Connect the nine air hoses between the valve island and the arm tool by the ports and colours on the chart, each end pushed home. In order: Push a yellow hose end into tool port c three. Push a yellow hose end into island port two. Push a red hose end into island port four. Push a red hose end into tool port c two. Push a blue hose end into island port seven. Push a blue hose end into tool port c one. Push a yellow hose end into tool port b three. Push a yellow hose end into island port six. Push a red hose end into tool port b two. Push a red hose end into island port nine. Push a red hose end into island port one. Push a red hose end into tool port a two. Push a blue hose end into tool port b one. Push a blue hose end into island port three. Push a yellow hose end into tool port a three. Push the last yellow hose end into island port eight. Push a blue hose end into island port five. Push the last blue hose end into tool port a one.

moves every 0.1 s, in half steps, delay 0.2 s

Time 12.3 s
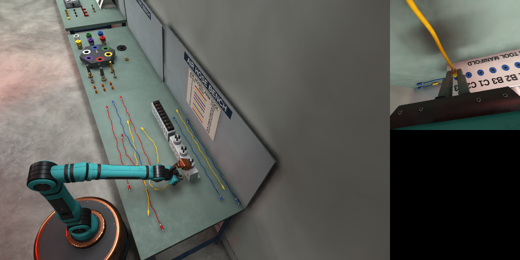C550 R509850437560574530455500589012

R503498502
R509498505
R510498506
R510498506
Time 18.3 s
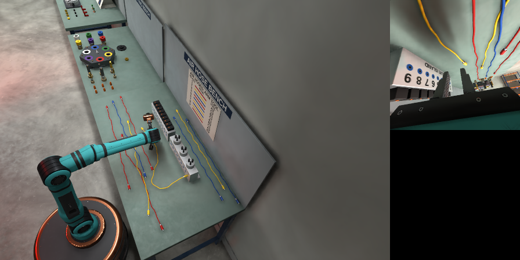C550 R447841518476575562407500463026

R432528599500452500500
R439532590499464502500
R448532574499476502500
R463528552
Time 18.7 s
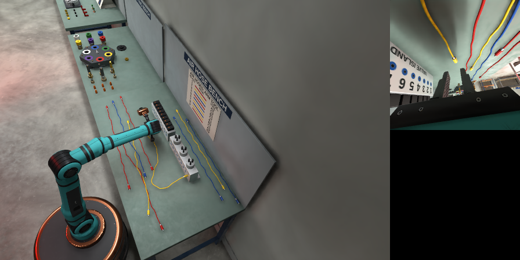C550 R437845534461575553420500441026

R477522533
R487516515
R494510506
hold
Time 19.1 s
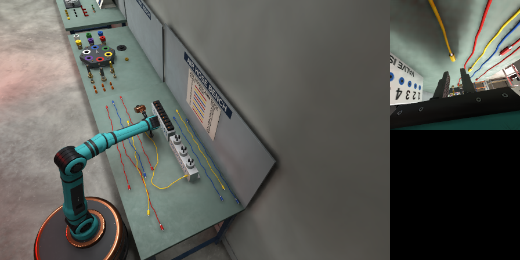C550 R432850541458575551423500436026

hold
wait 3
R499498497
R500498496
hold
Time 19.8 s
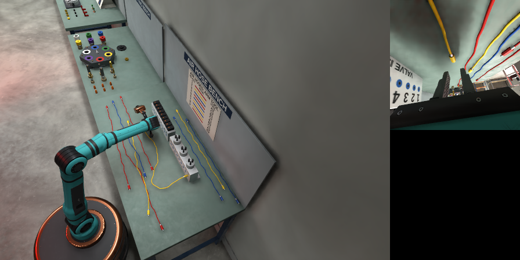C550 R432851541457575551423499436026

hold
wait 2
R498514499
R498528499
R498542499
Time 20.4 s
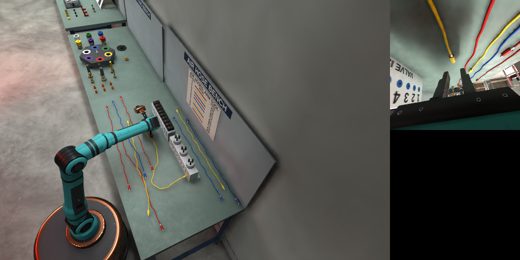C550 R432851541457575551423500436026

R500542500
R498536499
R498530499
R498522499
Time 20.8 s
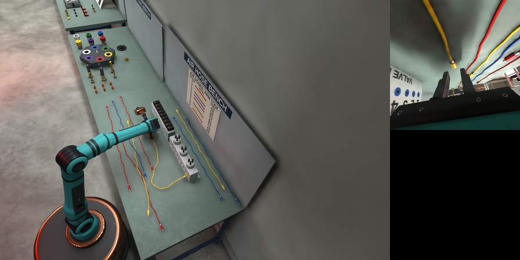C550 R432857541457575551423499436026

R501516498
hold
hold
hold
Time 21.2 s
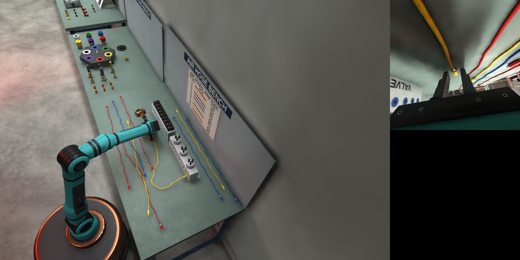C550 R432861541457575551423500437026

R499498497502500501474
hold
hold
hold
